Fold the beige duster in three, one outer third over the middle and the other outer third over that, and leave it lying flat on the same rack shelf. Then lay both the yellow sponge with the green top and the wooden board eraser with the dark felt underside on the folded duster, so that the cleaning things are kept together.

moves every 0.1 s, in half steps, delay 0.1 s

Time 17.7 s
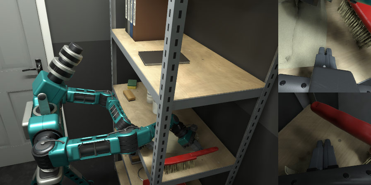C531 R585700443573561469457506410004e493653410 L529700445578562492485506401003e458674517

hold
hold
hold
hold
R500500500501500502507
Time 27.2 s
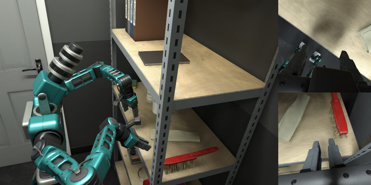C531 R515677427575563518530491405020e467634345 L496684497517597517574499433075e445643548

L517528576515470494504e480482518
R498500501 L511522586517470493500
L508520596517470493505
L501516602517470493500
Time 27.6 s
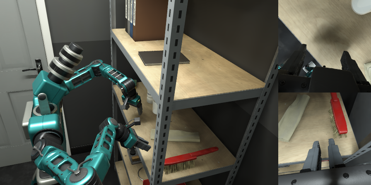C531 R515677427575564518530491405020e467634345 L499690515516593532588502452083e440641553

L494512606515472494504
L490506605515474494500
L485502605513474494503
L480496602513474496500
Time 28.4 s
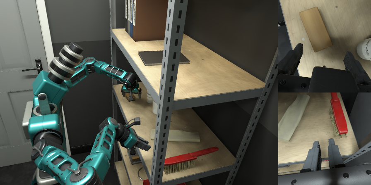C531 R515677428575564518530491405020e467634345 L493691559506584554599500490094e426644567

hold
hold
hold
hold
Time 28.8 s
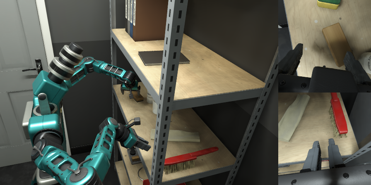C531 R515677428575564518530491405020e467634345 L492691563504583556600500493094e425644567

hold
hold
hold
L498494534506502500500
L496488572511506501500
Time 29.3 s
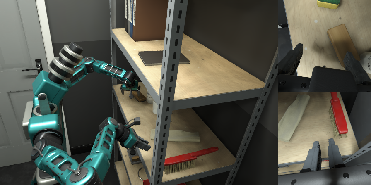C531 R515677427575564518530491405020e467634345 L492690565505582557600500492094e424644568

L495488595512510498500
L497490601516510497500
L498496605516510497500e464504519
L501502602516510497500e467504516
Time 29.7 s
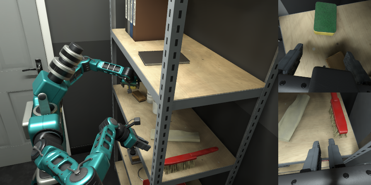C531 R515677427575564518530491405020e467634345 L492689588510575565599500485094e416644573

L502506589514508498500
L504506570511506497500
L503504539506504498500
hold
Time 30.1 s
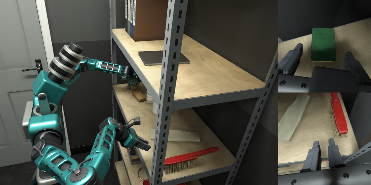C531 R515677428575564518530491405020e467634345 L492690603514570570598500480094e412646575

L500500500
hold
L501504502
L505520517
L508538533500498500500
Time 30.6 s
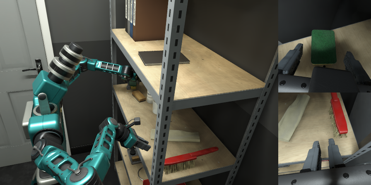C531 R515677428575564518530491405020e467634345 L493690604515570570598500480094e412647575

L506546527
L502544512
L501526504
hold
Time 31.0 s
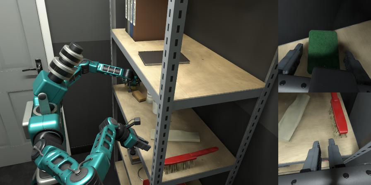C531 R515677428575564518530491405020e467634345 L494700609514570570598500481094e413650575

hold
L499500498500500500460
L499500498500500500460
L500500500500500500460
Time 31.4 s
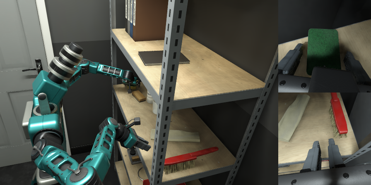C531 R515677428575564518530491405020e467634345 L494700608514570570598500481090e414650575

L498500501500500500463
hold
L500500500
hold
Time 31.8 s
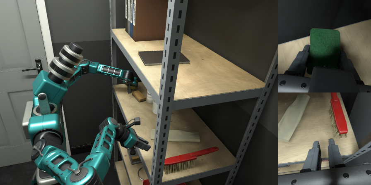C531 R515677428575564518530491405020e467634345 L494700608514570570598500481055e413650575

hold
hold
L500500500500500500497
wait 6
L501502502
hold
hold
L499476496
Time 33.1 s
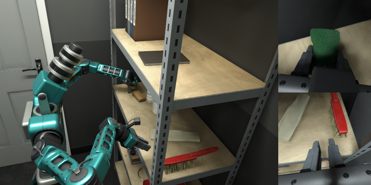C531 R515677428575564518530491405020e467634345 L494700609514570570598500481049e413650575

L500450485501502502500
L502440458499510502500
L507446431497520503500
L512462413497526505500
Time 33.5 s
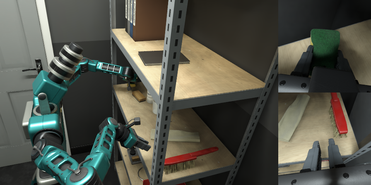C531 R515677428575564518530491405020e467634345 L494690602517570569597501475049e411646575

L513478398496532507500
L514486392496534507500e503482495
L511492390495532506500e510480491
R500500500 L511494390493530506500
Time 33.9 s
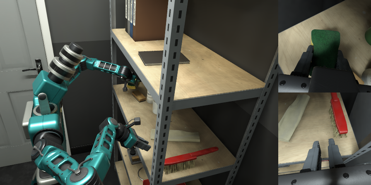C531 R515677428575564518530491405020e467634345 L496685579530573561588504452049e412642573

L511496390494530508500
L512498392495530506500
L514498392495530506500
L515500391495528506500
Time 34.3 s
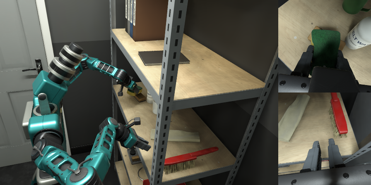C531 R515677428575564518530491405020e467634345 L499684555539577551574506433049e419639570

L520500392495528506500
L522500393495528504500
L527500394495526504500e549486460
L536500395496526501500e553486453
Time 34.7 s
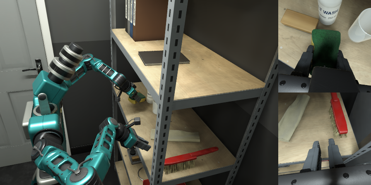C531 R515677428575564518530491405020e467634345 L503684530546580539558506419049e429637562

L545500399496528501500
L556502406496528501500
L566502414496528499500
L577502421497526497500
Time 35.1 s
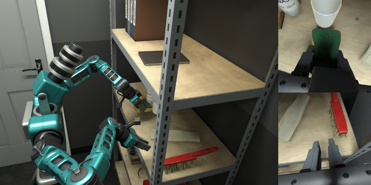C531 R515677428575564518530491405020e467634345 L514684508552581527540505408049e441637550

L583502429498526494500
L589504436498526492500
L592504439498526492500
L595504442499526490500
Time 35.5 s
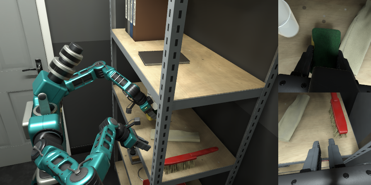C531 R515677428575564518530491405020e467634345 L533685492559580514521502402049e451641536

L596506444498526488500
L593508447498528486500
L587508449499526484500
L575506457500522485500
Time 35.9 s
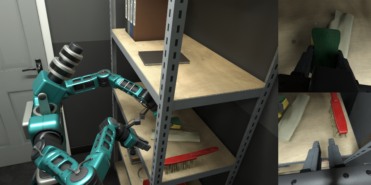C531 R515677428575564518530491405020e467634345 L553687479566575500500500400049e458648521

L557504466500518487500
L531502485499510490500
L510500499
hold
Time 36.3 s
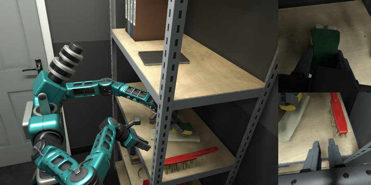C531 R515677428575564518530491405020e467634345 L563688473571570492489500401049e460652513

hold
hold
L500500500
L506508498500504500500
L518520497500512500500
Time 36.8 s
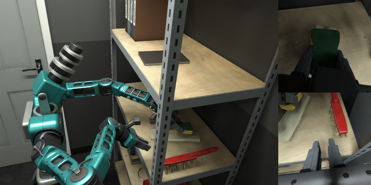C531 R515677428575564518530491405020e467634345 L563688473572569492489500401049e460652513

L522532496500514500500
L518536497500512500500
L510534497500508500500
L504528501
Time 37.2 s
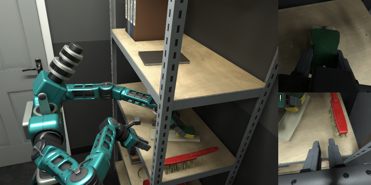C531 R515677428575564518530491405020e467634345 L567695472570570485480500402049e460658508

L502518499
L502508499
hold
hold
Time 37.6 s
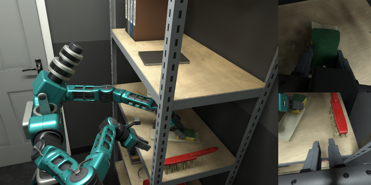C531 R515677428575564518530491405020e467634345 L567698472570569485479500402049e460659507

hold
L500500500500500500535
L501498502
hold
hold
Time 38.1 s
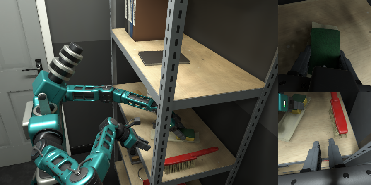C531 R515677428575564518530491405020e467634345 L568698472570569485479500402066e460659508

hold
hold
hold
hold
L488476502
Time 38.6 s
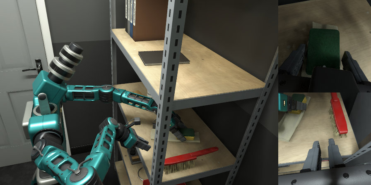C531 R515677428575564518530491405020e467634345 L568698472570569485479500402084e460659508

L475452506
L459440516494498502500
L447444526489494505500
L445468539481488508500
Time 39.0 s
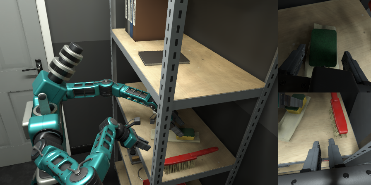C531 R515677427575564518530491405020e467634345 L561688475570570484481497402084e458651523

L447494547473482508500
L446506551469480509500
L445510552469480509500
L445508554471478509500
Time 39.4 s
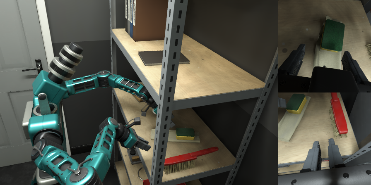C531 R515677428575564518530491405020e467634345 L548686485568570480495477403084e450652542

L445508554471478509500
L443508553471478509500
L443508555472476510500
L444506556474476510500
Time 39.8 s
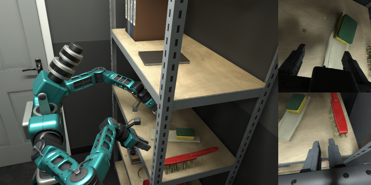C531 R515677428575564518530491405020e467634345 L536687497568569476513457411084e439654557

L446506556474476512500
L448506557477474513500
L449504559477474513500
L452502562477476515500
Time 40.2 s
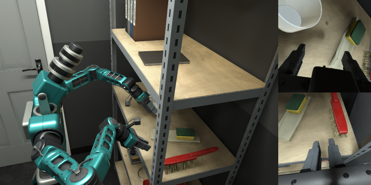C531 R515677428575564518530491405020e467634345 L524688510567571476534443425084e427656568

L455502566478476517500
L459502564479476519500
L460504562481476520500e454496522
L464502563481478520500e458494519
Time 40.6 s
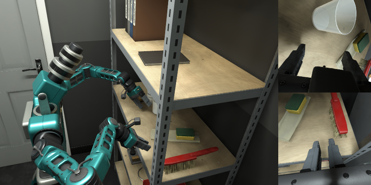C531 R515677428575564518530491405020e467634345 L514689525561575476555438444084e416657574

L467500564482478522500
L469502564482478524500
L473502562482478524500
L476500559484478524500
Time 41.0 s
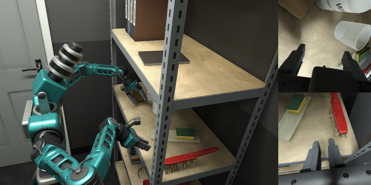C531 R515678428575564518530491405020e467633345 L507689539552582475573442464084e409656577

L478500559486476523500
L481500554486476523500
L484500551487476525500
L490500549488476524500
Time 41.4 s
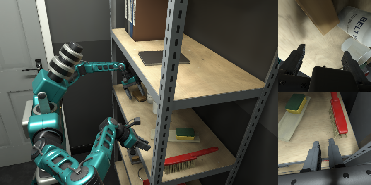C531 R515677428575564518530491405020e467633345 L502689552541587473587454485084e408655577

L495500545488476524500
L497500540490474524500
L501502539492472523500
L506502534492472521500
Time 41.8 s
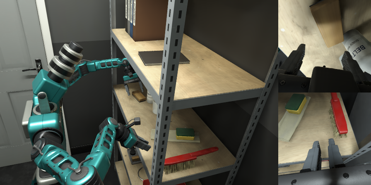C531 R515677428575564518530491405020e467633345 L501689561530592473595471506084e413654575

L509500531492472521500
L510500528494472523500
L514502525494472521500
L513502523494472521500
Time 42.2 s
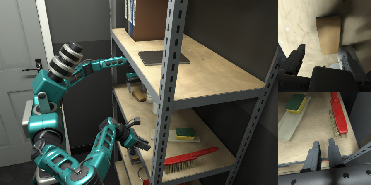C531 R515677428575564518530491405020e467633345 L503689568520594472595489528084e422652571

L512500519496472520500
L507500510499484511500
hold
L501500502500498500500
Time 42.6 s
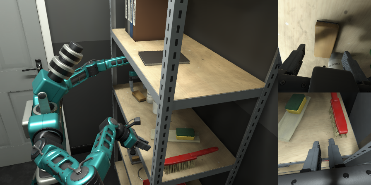C531 R515677428575564518530491405020e467633345 L505689571513595472590500543084e428650567

hold
hold
L505528490
L509554483
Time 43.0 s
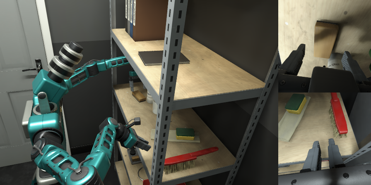C531 R515677428575564518530491405020e467633345 L505690571514595472590500544084e428651567

L508558485500498500500
L504548493
L499528498
L500508500
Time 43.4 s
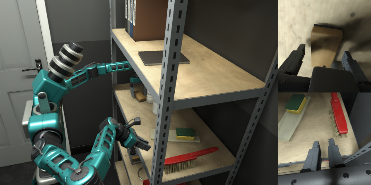C531 R515677428575564518530491405020e467633345 L507701569514595472589500545084e427656568

hold
L499500498500500500460
L499500498500500500460
L500500500500500500460
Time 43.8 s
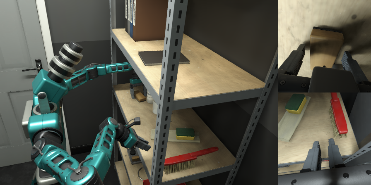C531 R515677428575564518530491405020e467633345 L507702568514595472589500545084e427656568

L500500500500500500460
L500500500500500500465
hold
hold
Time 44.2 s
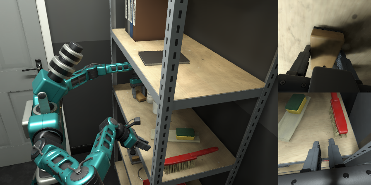C531 R515677428575564518530491405020e467633345 L507702568514595472589500545052e427656568

hold
hold
hold
L489480499
L477462492
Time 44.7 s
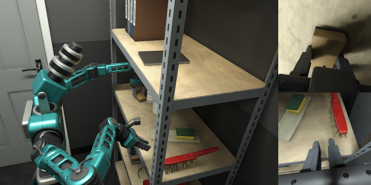C531 R516678428575564518530491405020e467633345 L506700568514595472589500545051e426656568

L475454466500496500500
L479458437500490500500
L492468417500486500500
L507476406500482500500
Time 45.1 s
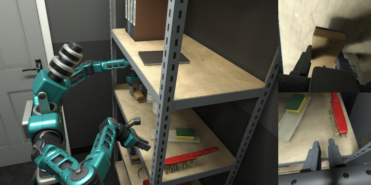C531 R515677428575564518530491405020e467633345 L501691556516595474586499551051e420653572

L516484401502480501500
L518486401502478499500
L523490401500476500500e533480478
L530492403500474500500
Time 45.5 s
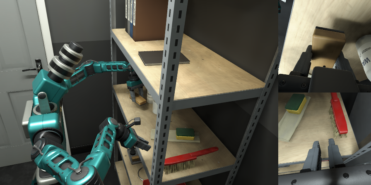C531 R515677428575564518530491405020e467633345 L505688534520596478576499565051e426650568

L538494405500472500500
L546496409499470498500
L551498414500468500500
L556500414500466500500
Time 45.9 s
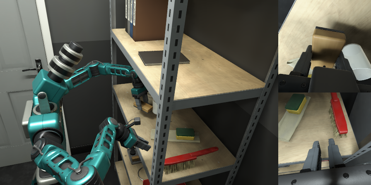C531 R515677428575564518530491405020e467633345 L515688513524596484559499580051e438646557

L559502418500466500500
L557504418498466501500
L553504419498464499500
L550504422499464498500
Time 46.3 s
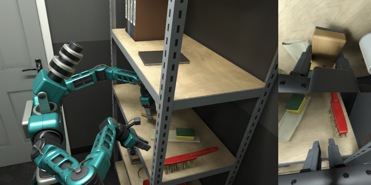C531 R515677428575564518530491405020e467633345 L528689494527596490536500593051e451645539

L545504426499464498500
L541506427499466496500
L534506438501470496500
L524506449499474498500
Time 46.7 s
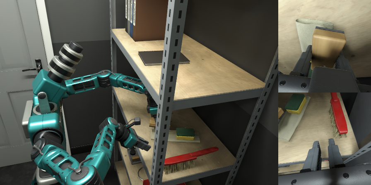C531 R515677428575564518530491405020e467633345 L536690479530595497510500599051e458644519

L515502473499484498500
L504500493
hold
hold
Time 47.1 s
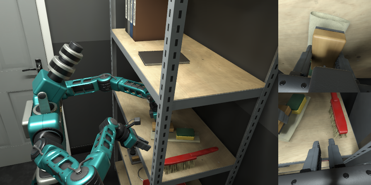C531 R515677428575564518530491405020e467633345 L538690475531595499503500600051e459645514

L504514499
L506530500
L506536500
L504532501
